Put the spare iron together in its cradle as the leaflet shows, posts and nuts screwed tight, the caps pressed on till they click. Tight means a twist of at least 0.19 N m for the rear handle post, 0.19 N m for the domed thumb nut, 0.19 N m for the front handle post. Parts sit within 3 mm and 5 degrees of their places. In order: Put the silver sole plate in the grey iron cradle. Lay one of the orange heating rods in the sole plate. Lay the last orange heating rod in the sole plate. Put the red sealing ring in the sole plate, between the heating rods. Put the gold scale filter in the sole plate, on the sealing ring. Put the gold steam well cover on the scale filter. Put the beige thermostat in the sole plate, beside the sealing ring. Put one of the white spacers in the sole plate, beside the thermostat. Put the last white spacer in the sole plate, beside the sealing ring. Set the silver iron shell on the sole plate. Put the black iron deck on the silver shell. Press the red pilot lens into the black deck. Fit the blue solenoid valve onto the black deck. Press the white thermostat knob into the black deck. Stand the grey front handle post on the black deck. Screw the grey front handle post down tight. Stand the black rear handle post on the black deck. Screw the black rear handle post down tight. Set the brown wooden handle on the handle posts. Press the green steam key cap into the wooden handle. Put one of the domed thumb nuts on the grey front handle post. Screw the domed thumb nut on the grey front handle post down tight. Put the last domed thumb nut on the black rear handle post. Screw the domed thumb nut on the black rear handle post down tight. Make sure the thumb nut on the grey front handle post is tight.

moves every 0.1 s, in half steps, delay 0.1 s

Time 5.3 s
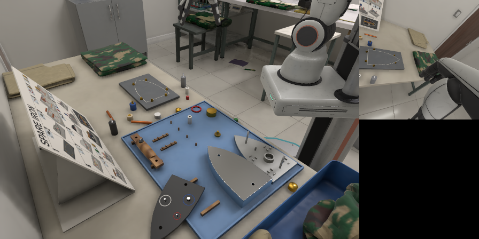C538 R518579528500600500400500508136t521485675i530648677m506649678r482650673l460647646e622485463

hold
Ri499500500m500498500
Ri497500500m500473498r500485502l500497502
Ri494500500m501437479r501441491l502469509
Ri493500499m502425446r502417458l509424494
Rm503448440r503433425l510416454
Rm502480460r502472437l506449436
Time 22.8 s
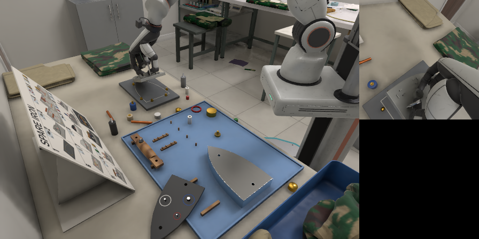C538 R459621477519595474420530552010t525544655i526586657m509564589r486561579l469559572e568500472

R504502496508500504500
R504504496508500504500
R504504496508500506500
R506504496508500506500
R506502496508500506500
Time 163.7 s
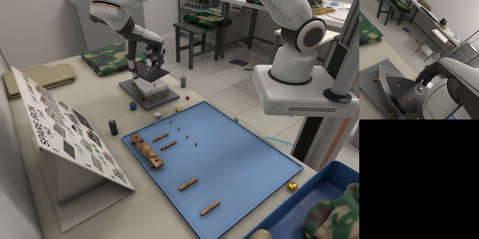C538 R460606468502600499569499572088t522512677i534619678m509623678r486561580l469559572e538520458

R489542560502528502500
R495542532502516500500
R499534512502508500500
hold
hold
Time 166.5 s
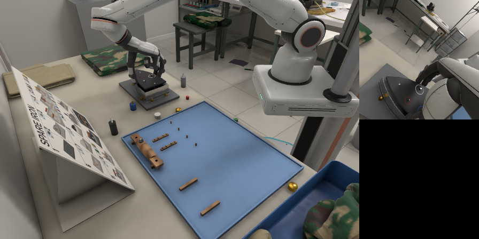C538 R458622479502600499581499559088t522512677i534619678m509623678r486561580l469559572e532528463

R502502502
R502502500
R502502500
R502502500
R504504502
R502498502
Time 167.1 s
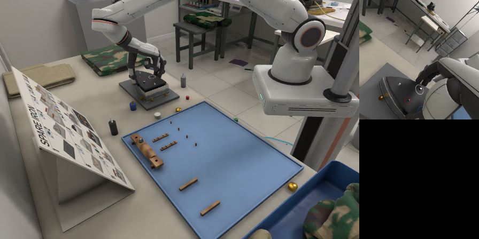C538 R458622479501600499581499559088t522511677i534619678m509623678r486561580l469559572e532528463

hold
hold
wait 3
Rt500505500i500498500m500497500
Rt500499500i500499500m500499500
Ri500501500m500501500
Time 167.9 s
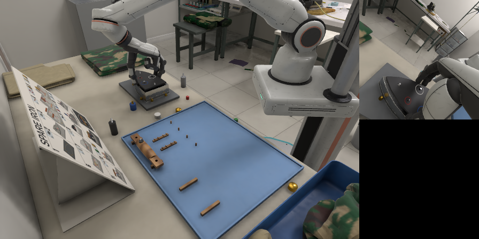C538 R458622479501600499581499559089t521511677i534619678m509623678r486561580l469559572e532528463

Rt500499500i500502500m500502500
Rt500499500i500503500m500503500
Rt500497500i500503500m500503500
Rt500494500i500507500m500504500r500497504l501498504
Rr500496505l500498504
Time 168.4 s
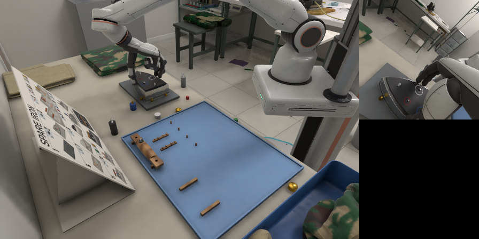C538 R458622479502600499581499559096t521508677i534623678m509626678r486561580l469559572e532528463

Rt500498500r500497509l501498508
Rr500499507l501499506
R504488500r500500506
R504472500l500500502
R502462500r500500503l500500503
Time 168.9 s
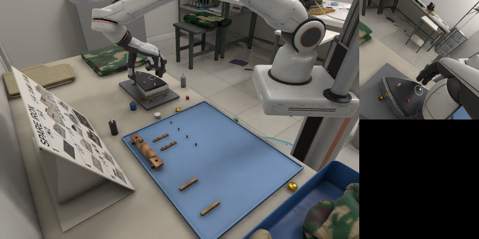C538 R459621479502600499581499559103t521504677i534628678m509629678r486557591l469556581e533527463

R500458500
R502468502r500500502
Rl501499501
R502498502
hold
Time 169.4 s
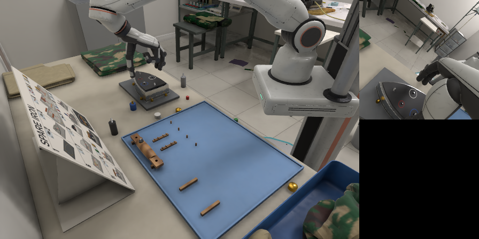C538 R458613479501600499581499559103t521504677i534628678m509629678r486557594l470556585e534526463

hold
Rt500499500i499502500m500499500
Rt500495500i497507500m499481495
Rt500488500i492513500m498451474
Rt500484499i491512500m499443448
Rt500486498i491512498m501460438
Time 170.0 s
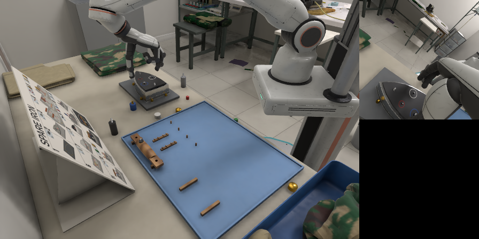C538 R458613479502600499581499559098t521495677i528640678m507589660r486557594l470555585e534526463

hold
Ri498503499
Rm500499495
Rm500500498
B496498500
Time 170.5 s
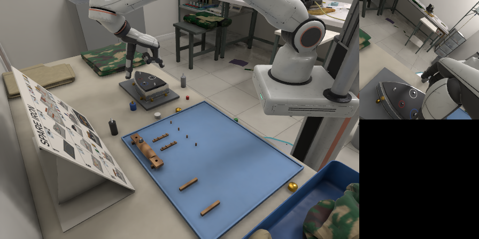C538 R458613479502600499581499559099t521484675i521648676m509562606r486557594l470555585e534526463

B485493500
B471485500
B461480500
B457478500
B460479500
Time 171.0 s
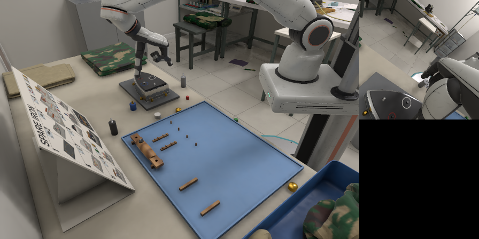C538 R473613485502600499581499559100t521484675i521648676m509562605r486557594l470555585e550526470

B469484500
B483492500
hold
hold
hold
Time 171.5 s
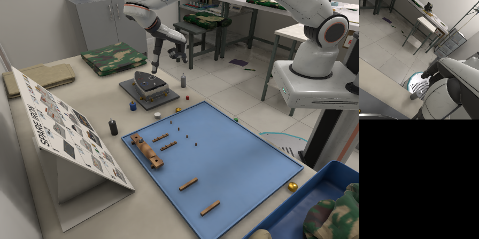C538 R484613489501600499581500559100t521484675i521648676m509562605r486557594l470555585e559526474

hold
R506494500500498500500t500505501
R513482489500486500500t500511502i500495502
R523472475500474502500t500515501i500489502
R534480459500468502500t500513500i500489501
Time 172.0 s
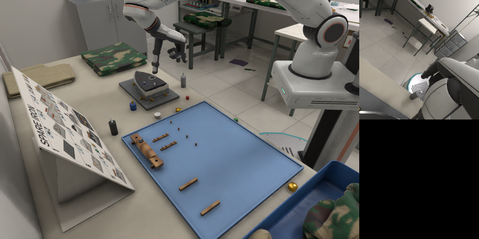C538 R485611487502600499576499565089t521493677i521644678m509562605r486557594l470555585e563520472

R540500450500466500500t500510499i500492499
R542514448502466500500t500511500i500495498
R542520448502464500500t500513500i500492499
R540526452500464500500t500513500i500488500
R538532456500466500500t500510497i500487500
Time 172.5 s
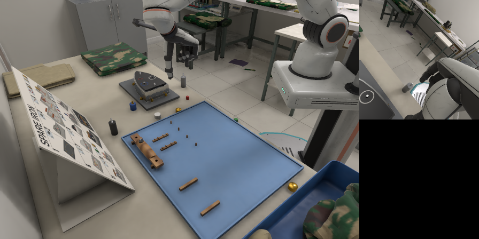C538 R495614474501600500550499586060t521513677i521627678m509562605r486557594l470555585e576508464

R534542461500466502500t500509493i500487498
R529550467498464502500t500509487i500488491
R523558477498464500500t500507487i501488483
R517560485500466500500i502489482
R510556492500474502500t502506491i502490489
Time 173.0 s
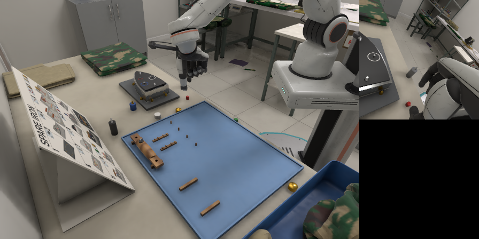C538 R503628464501600500519500598033t522529662i522604663m509562605r486557594l470555585e581505459

R506544498498484502500t502511494i501490496
R504522502498492500500t502511496i501494500
R502504502i501495500
Ri501495500
Rt500502500
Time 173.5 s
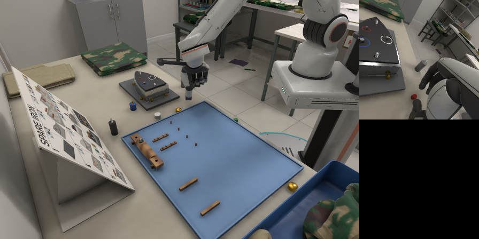C538 R503636463500600500507500600015t524541655i525592657m509562605r486557594l470555585e580506459

hold
Rt500502500
Rt500499499i500498499
R500498504t500502498i500495498m500500497r500500497l500501497
Rt500499500i500499500m500500501r500500499l500501500
R502498502t500502500i500498500m500500499l501500500
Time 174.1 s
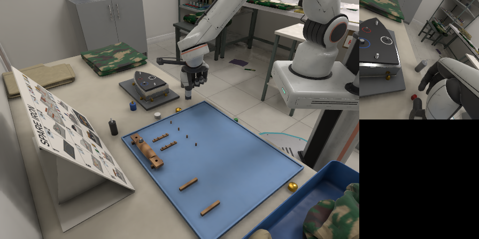C538 R503636464500600500507500600009t524544654i525587656m509562604r486557592l470556583e580506459

Rt500501501i500502501m500500502r500500502l500499501
Rr500500501
R502500502
R502504500500500502500
R502508500
R502510500
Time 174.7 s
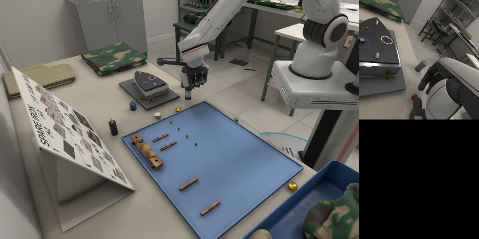C538 R503637463499600500507500600009t525545655i525589657m509562606r486557594l469555584e580506458

R502510502
R502508502
R502508502
R502510500
R502508500
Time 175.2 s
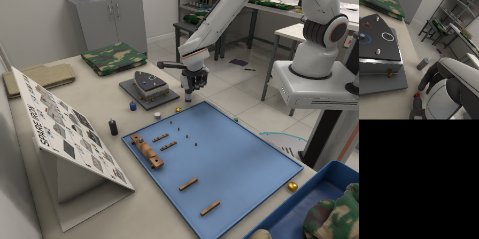C538 R503641463499600500508500600009t525545655i525589657m509562606r486557594l469555584e578508458

R502504502
R502500502
R502500502
hold
hold
hold
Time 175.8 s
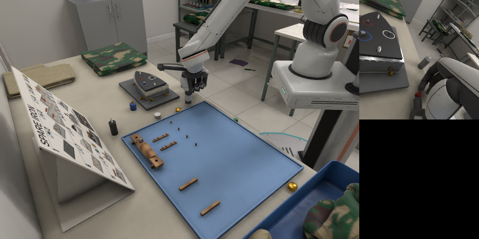C538 R503642463499600500507500600009t525545655i525589657m509562606r486557594l469555584e578508458

Rt500505500i500495500
hold
Rt500504500i500495500
Rt500503500i501495500
Ri501495500
Rt500499500i500498500
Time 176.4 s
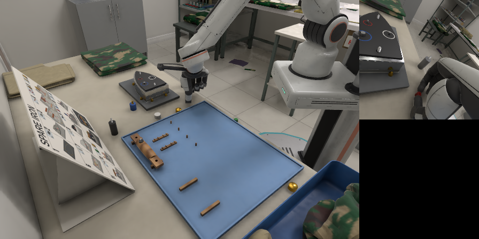C538 R503642463499600500508500600000t525550655i526582658m509562605r486557594l469555584e578508458

Rt500500499i500498498m500500499r500500499
Rt500503498i500496497m500500496r500500496l501501497
Rt501505497i501496497m500499495l502501496
Rt501506498i501495499m500500495r500500496
Rm500500495r500500496l501501496
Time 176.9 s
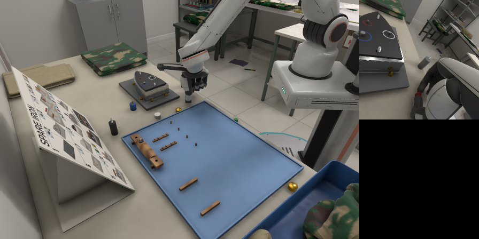C538 R503642463499600500508500600000t525550654i526580656m509561600r486557590l471556581e578508458

R500484502m500500496r500500496
R498458502500496500500m500500496r500501496l500501497
R486438505500486500500i500496497m500500496r500501496l500501497
R465432515500474500500m500500496r500501496l500501497
R447438522500468500500m500500496r499501496l500501497
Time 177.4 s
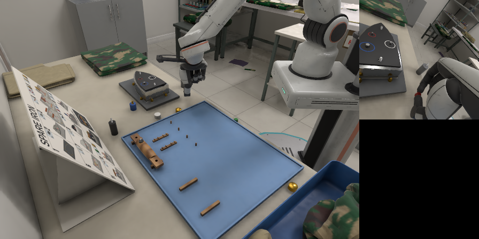C538 R499630465499600500497500600000t525550654i526580656m509561593r486558583l470558575e583503461

R435446525500466500500
R429456527500466500500m500502498r499502498l500501498
R425462527500464502500
R423466529500464502500
R421470529500466502500m500501499r500502499
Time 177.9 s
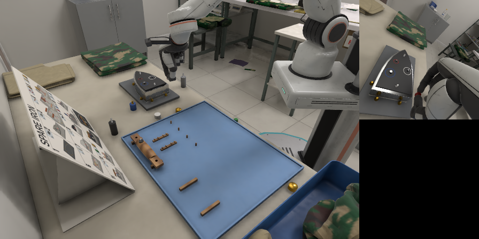C538 R479618472501600499464501593000t525550654i526580656m509563590r486560580l469559572e582503466

R419474529500466504500
R417478528500464504500
R419488527500464504500
R423506525500466504500
R441524517500474504500
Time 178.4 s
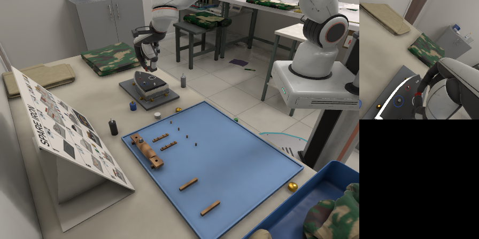C538 R456615479502600500435501576000t525550654i526580656m509564589r486561579l469559572e575508471

R468534511500482504500
R490530504498490504500
R500514502
R502502500500500504500
hold
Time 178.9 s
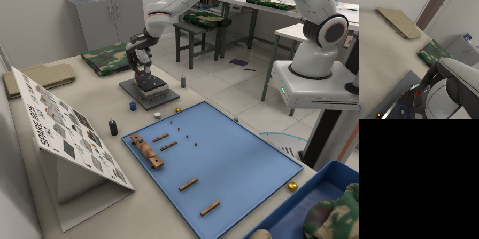C538 R451620480500600500428501570000t525550654i526580656m509564589r486561579l469559572e572511472

hold
R500502500
R500506502
R500510502
R502510500
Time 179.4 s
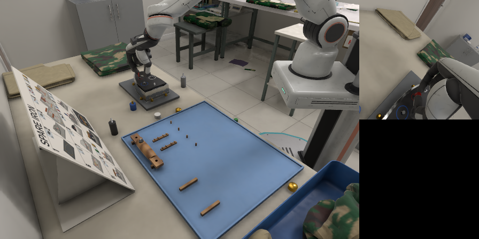C538 R451622480500600500428500570000t525550654i526580656m509564589r486561579l469559572e571511472

R502508500
R502504502
R502502502
R504502502
R502504500
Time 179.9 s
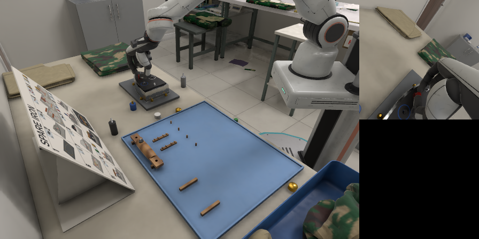C538 R451624480500600500428500570000t525550654i526580656m509564589r486561579l469559572e570512472

R502506500
R502506500
R502504502
R502504502
R502506502
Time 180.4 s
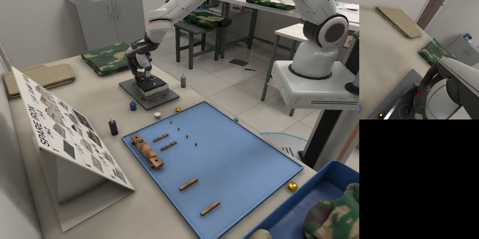C538 R451625480500600500428500570000t525551654i526581656m509564589r486561579l469559572e570513472

R502506500
R502508500
R502498502
hold
hold
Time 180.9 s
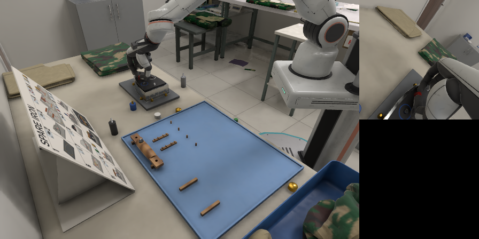C538 R451625480500600500428500570000t525551654i526581656m509564589r486561579l469559572e570513472

R502500500
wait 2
Rt500503499i500497499
Rt500501500i500499500
Rt500499500i500501500
Rt500498500i500502500
Rt500498500i500502500
Rt500498500
hold
Rt501500500i499502500m500499504r500499502l500499502
R502488500t500500501m500498509r500495505l501496504
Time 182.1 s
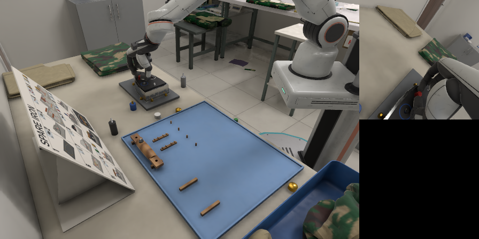C538 R451625480500600500428500570005t524548654i526584657m509564589r486561580l469559572e570513472

R502466500500498500500i500501500m500497511r500497508l501497507
R501450486500492500500r500499505l501499504
R496454458500482500500m500499505r500500503l501500503
R491470434500472500500m500500503r500500503l500500502
R490488417500468500500m500501503l500500502
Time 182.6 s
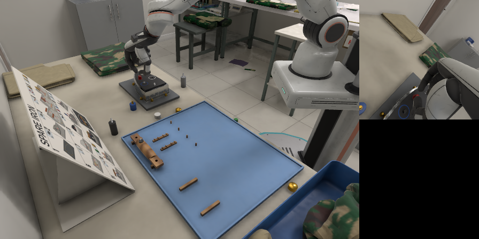C538 R450617473500600500422500562004t524548655i525585657m509560602r486557588l470556579e573509470

R490504413498468500500r500500503l500500502
R488516411498468500500m499501502r500500503l501500502
R489526421498468500500r500500503l501500502
R493542438498470502500r500500503l501500503
R494552458498474502500
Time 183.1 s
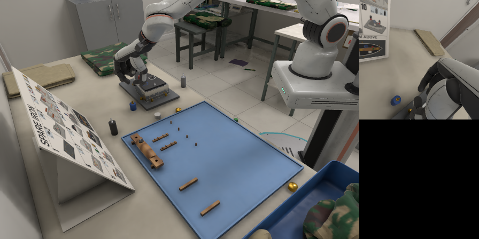C538 R447621450501600501407501536004t524548655i525585657m509561605r486557593l470556583e571513465

R497546480498484502500
R500534494496492502500
hold
R502502502
hold
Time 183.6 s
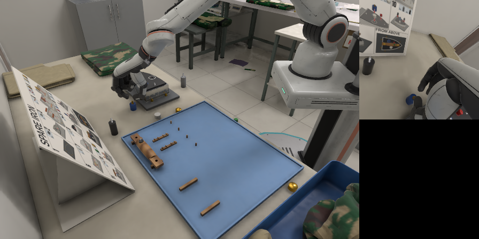C538 R446630446500600500403500525004t524548655i525585657m508561605r486557594l470556585e568516464

R502500502500500500500
hold
Rt500496500i499504500
R504500504t500490500i499509500
R504502504
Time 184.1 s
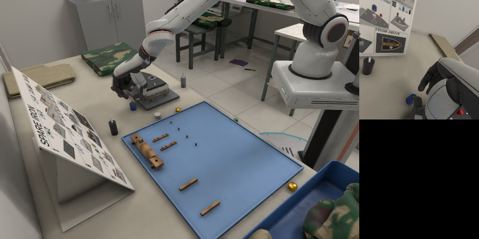C538 R446630446500600500403500525011t524543655i525590657m508562605r486557594l470556585e568516464

R502504504
R502506502
R502508500
R502508500
R502508502
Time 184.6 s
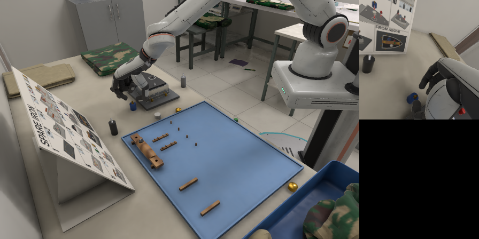C538 R446633446500600500403500525019t524538655i525594657m508562605r486557594l470556585e567517464

R502508502t500501500
R502510502
R502510500
R502510500
R502508502
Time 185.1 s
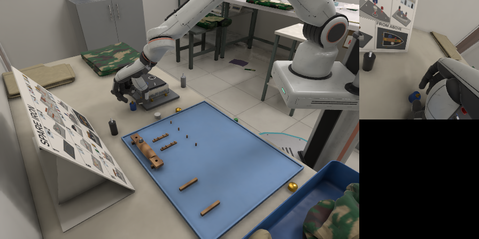C538 R446636446500600500403500525018t524539655i525594657m508562605r486557594l470556585e566518464

R502508502
R502508502
R502510502
R502508502
R502508502
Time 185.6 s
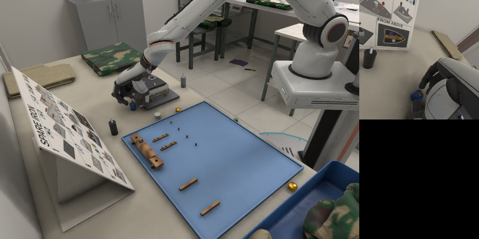C538 R446639446500600500403500525018t524539655i525594657m508562605r486557594l470556585e565519464

hold
R502502500
hold
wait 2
Rt500504500i500495500
Rt500505500
